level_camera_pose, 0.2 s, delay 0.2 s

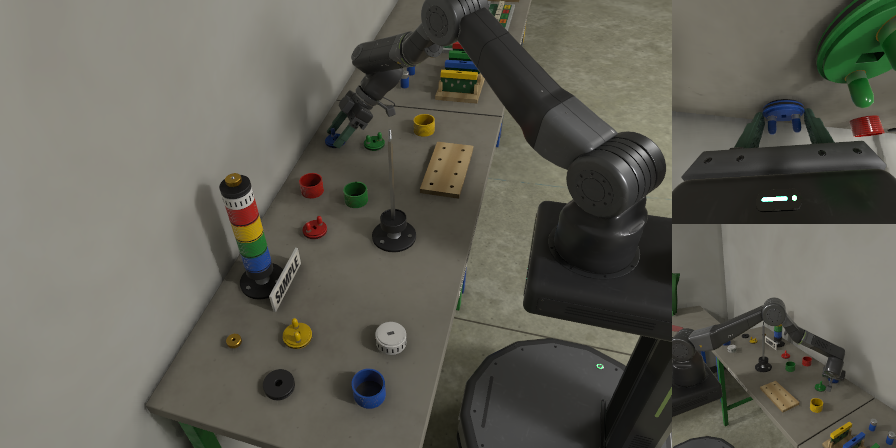R -93 890 1292, -67 72 -19, 27 0 -96, 57. Base. Camera 911, -7 69 72, 99 10 0
R477723573433572481527500404057 B500500500

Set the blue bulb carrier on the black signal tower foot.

R477720573433572481527500404047
